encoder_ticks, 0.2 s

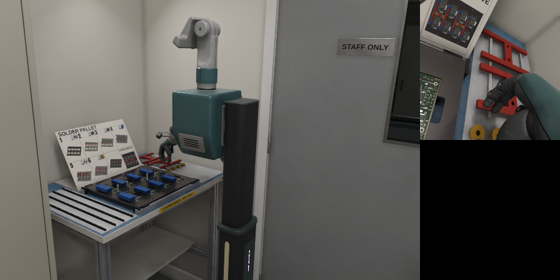R joints 12 34 -2 98 21 -74 26, 553 -358 68, 0 2 -100, 94 -34 -1, 43, tips 15 18 124, 24 76 125, 7 76 125, -10 40 66, -21 39 59. Torso joints 807. Base. Camera -653 1017 669, 54 -80 -26, -83 -56 2
2188,2440,2029,3161,2284,1204,2341,43,15,18,124,24,76,125,7,76,125,-10,40,66,-21,39,59,807,0,0,2048

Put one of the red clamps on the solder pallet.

2257,2379,2019,3089,2119,1140,2498,44,15,18,124,24,76,125,7,76,125,-10,40,66,-21,39,59,807,0,0,2048
